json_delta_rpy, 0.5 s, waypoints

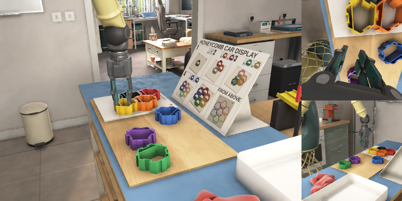R 635 -48 115, 0 0 -100, 62 -79 0, 33. Base. Camera 17 -687 451, 72 59 -37, 62 -78 -4

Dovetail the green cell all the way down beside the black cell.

{"arm": {"position": {"x": -74.3, "y": -122.6, "z": 0.0}, "rotation": {"roll": -0.4, "pitch": 0.0, "yaw": -34.3}, "grip": 0.31}}
